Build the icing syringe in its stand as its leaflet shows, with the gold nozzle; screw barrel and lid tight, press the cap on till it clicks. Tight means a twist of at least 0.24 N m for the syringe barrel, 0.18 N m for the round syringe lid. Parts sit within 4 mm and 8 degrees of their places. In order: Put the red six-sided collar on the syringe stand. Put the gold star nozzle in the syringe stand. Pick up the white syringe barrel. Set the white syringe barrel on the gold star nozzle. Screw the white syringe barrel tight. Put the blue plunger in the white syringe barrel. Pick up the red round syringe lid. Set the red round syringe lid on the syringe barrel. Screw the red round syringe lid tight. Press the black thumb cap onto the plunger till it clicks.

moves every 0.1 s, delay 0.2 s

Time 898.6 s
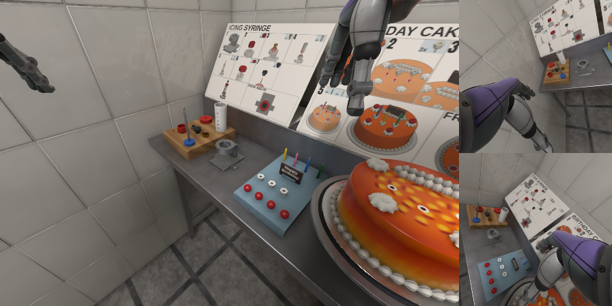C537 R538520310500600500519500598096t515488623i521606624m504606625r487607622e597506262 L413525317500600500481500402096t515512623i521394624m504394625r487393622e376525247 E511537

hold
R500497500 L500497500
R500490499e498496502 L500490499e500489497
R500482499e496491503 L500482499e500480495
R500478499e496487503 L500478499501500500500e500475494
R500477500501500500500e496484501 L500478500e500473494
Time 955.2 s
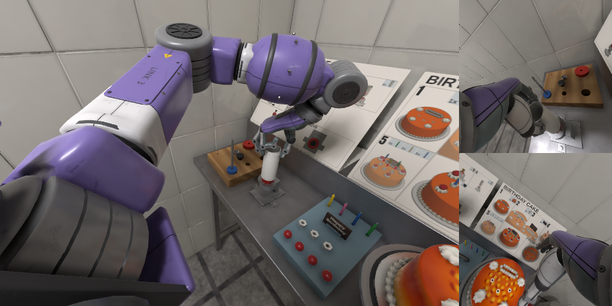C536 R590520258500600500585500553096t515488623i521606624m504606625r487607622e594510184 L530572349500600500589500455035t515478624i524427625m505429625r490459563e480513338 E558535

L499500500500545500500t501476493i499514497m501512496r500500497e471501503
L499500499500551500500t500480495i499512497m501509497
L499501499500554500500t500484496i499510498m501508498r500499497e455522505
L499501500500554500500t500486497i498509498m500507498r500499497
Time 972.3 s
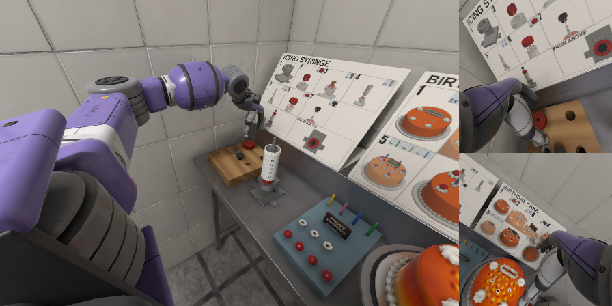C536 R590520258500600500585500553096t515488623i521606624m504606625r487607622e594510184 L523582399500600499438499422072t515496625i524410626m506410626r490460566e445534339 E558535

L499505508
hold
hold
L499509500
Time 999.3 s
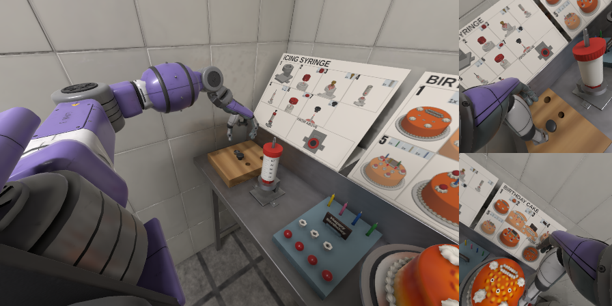C536 R590520258500600500585500553096t515488623i521606624m504606625r487607622e594510184 L511584386500600500404500471065t515493624i524413626m506413625r490460566e432536333 E558535

hold
hold
L500508500t500499500m500502501
L500518500t500495500i500504500m500505501
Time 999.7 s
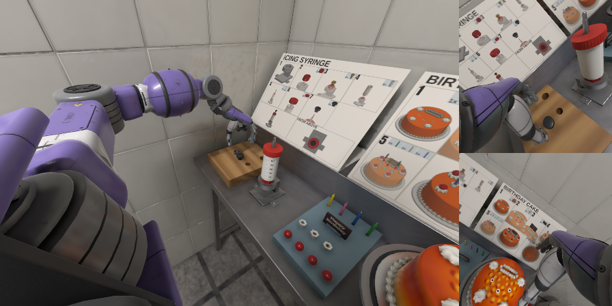C536 R590520258500600500585500553096t515488623i521606624m504606625r487607622e594510184 L511587386500600500404500471065t515493624i524413626m506413625r490460566e432536333 E558535

L500525500m500505500
L500528499t500496500m500505500
L500525499t500496500i500504500
L500519499i500502500m500502500
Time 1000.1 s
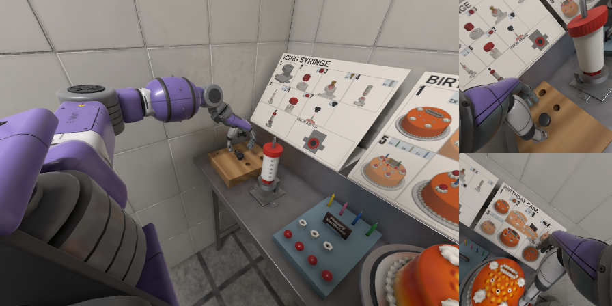C536 R590520258500600500585500553096t515488623i521606624m504606625r487607622e594510184 L511594386500600500404500471057t515489624i524417626m506418625r490460566e432536333 E558535

L500510499t501486498i499507499m500507498r500500498
Lt500499500i500501500m500501500r500500501
Lm500499500r500500501
Li500498500r500500501
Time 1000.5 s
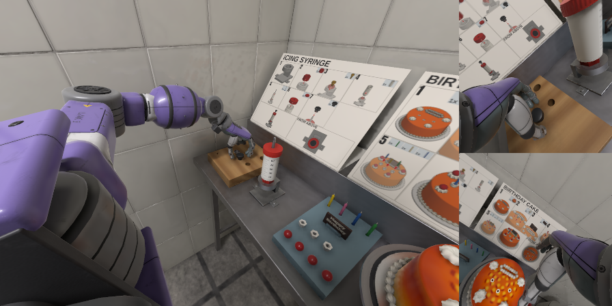C536 R590520258500600500585500553096t515488623i521606624m504606625r487607622e594510184 L511601386500600500404500471043t515481624i524422625m506423624r490460565e433537334 E558535

Lt500498500i500503500m500503500
Lt500491500i500510500m500510500
Lt500488500i500512500m500512500
Lt500489500i500513500m500512500
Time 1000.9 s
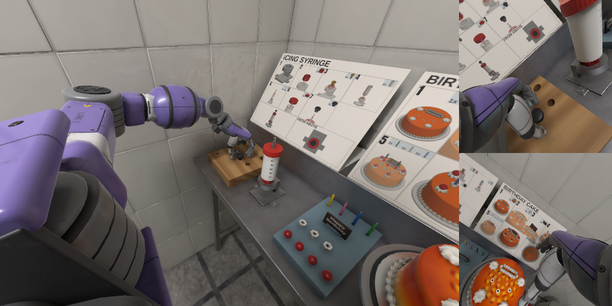C536 R590520258500600500585500553096t515488623i521606624m504606625r487607622e594510184 L511601386500600500404500471046t515483624i524422626m506423625r490460566e433537334 E558535

Lt500496499i500503499m500502499
Lt501485496i499508498m500507498r500500498
Lt503472489i498512495m499512494r500500497
Lt503469488i498515495m499515494r500500497
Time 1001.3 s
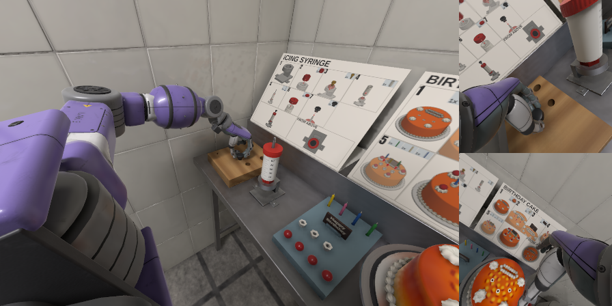C536 R590520258500600500585500553096t515488623i521606624m504606625r487607622e594510184 L511601386500600500404500471026t515474624i524434625m506433625r490460566e433537334 E558535

L500499500t502478492i498511496m500512495r500500497
L499490500t502479493r500500497
L499479500i498511497r500500497
L501467497t501480493m499511496r500500497
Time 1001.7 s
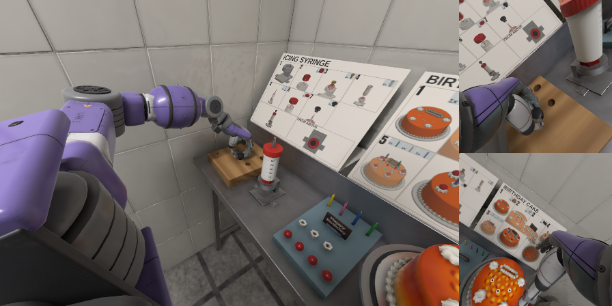C536 R590520258500600500585500553096t515488623i521606624m504606625r487607622e594510184 L511599386500600500404501471022t516471623i523434625m506434625r490460562e433537333 E558535

L503459494
L506455490t501481494i499510497r500499497
L508454485t501480493i499511497m500511496
L510457478500499501500t502477492i499512496m500512495
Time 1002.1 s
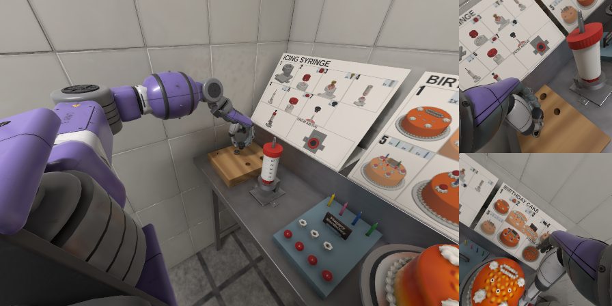C536 R590520258500600500585500553096t515488623i521606624m504606625r487607622e594510184 L512586384501600500404501471022t515471623i523434625m505434625r490460559e431536333 E558535

L513461472500498501500t502475491i498513496m500513495r500499499
L517465468499498500500t502474490i498514495m500514494
L520469465499498500500r500499499
L521472463i498513496r500499499
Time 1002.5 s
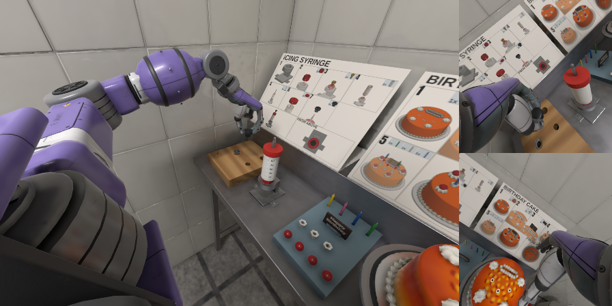C536 R590520258500600500585500553096t515488623i521606624m504606625r487607622e594510184 L516568374500600501405500469021t515471623i524435625m505434625r490458557e430535332 E558535

L521474463500499500500
L519475464
L517477465499499500500t502475491m500513495
L512490475499499500500
